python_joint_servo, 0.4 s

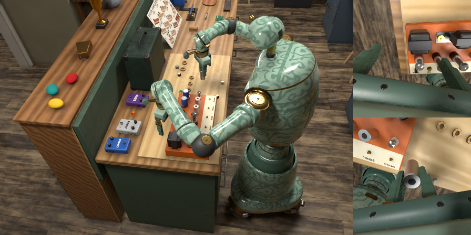R joints 104 17 -77 101 143 -130 -97, 447 -31 1015, -1 -1 -100, 75 -66 0, 26. L joints 112 74 -81 108 151 -137 87, 440 399 1043, 0 0 -100, 0 -100 0, 110. Torso joints 256. Base. Camera -90 1175 2079, 36 -58 -73, -89 -44 -8
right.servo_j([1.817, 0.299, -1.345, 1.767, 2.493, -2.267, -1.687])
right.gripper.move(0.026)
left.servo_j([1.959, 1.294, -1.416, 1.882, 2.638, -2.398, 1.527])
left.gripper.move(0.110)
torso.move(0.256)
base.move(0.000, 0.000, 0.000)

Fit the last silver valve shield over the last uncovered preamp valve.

right.servo_j([1.743, 0.129, -1.368, 1.656, 2.348, -2.218, -1.681])
right.gripper.move(0.014)
left.servo_j([1.959, 1.294, -1.416, 1.883, 2.640, -2.397, 1.527])
